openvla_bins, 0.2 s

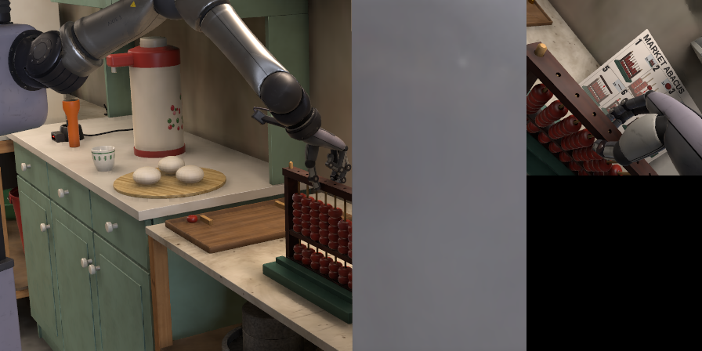R 114 13 1590, 3 97 24, 87 -15 48, 24, tips 13 20 104, 20 57 105, 5 57 105, -8 37 46. Base. Camera 628, -3 -97 -25

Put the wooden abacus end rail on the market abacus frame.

128 128 128 128 128 128 127 128 124 129 128 133 128 128 133 128 128 128 131 128 128 128
